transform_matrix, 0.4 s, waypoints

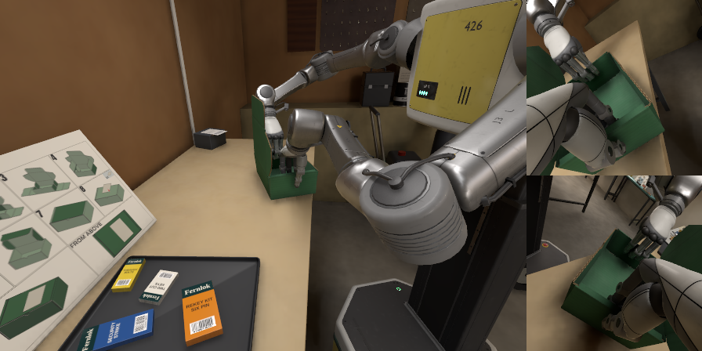R 443 -370 910, 0 0 -100, -2 100 0, 3, tips 16 36 135, 25 55 136, 6 56 134, -11 57 131. L 431 -161 900, 0 0 -100, -5 100 0, 3, tips 16 -36 133, 25 -55 135, 6 -56 135, -11 -57 129. Camera 636 527 1263, -14 -89 -43, -98 17 -4
right matrix: -1.000 -0.023 -0.004 0.443 -0.023 1.000 -0.002 -0.370 0.005 -0.002 -1.000 0.910; gripper: 0.003; thumb: 0.016 0.036 0.135; index: 0.025 0.055 0.136; middle: 0.006 0.056 0.134; ring: -0.011 0.057 0.131
left matrix: -0.999 -0.054 -0.001 0.431 -0.054 0.999 -0.003 -0.161 0.001 -0.003 -1.000 0.900; gripper: 0.003; thumb: 0.016 -0.036 0.133; index: 0.025 -0.055 0.135; middle: 0.006 -0.056 0.135; ring: -0.011 -0.057 0.129

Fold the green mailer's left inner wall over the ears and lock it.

right matrix: -1.000 -0.030 -0.002 0.468 -0.030 1.000 0.001 -0.347 0.002 0.001 -1.000 0.911; gripper: 0.000; thumb: 0.022 0.078 0.114; index: 0.019 0.031 0.124; middle: 0.006 0.047 0.130; ring: -0.011 0.051 0.129
left matrix: -0.998 -0.062 0.002 0.460 -0.062 0.998 -0.003 -0.139 -0.002 -0.003 -1.000 0.900; gripper: 0.000; thumb: 0.019 -0.070 0.117; index: 0.020 -0.036 0.125; middle: 0.006 -0.050 0.132; ring: -0.011 -0.056 0.129
